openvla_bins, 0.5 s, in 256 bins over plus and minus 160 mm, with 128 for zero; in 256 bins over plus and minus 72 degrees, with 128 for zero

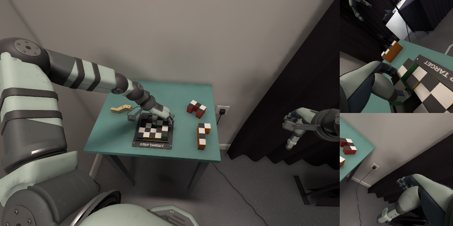R 342 54 442, 0 61 79, 41 -73 55, 81, tips 13 -10 103, 18 89 104, 3 90 105, -11 90 102. L -31 50 675, 2 64 77, -99 -8 9, 46, tips 15 -9 105, 18 -69 106, 3 -68 106, -8 -34 56. Base. Head 24 53. Camera 1464, 0 -60 -80

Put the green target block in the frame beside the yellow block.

128 128 128 128 128 128 255 128 128 128 128 128 128 128 128 128 128 128 128 128 133 135 128 128 128 100 128 128 128 128 128 128 128 128 128 128 128 128 128 128 128 128 128
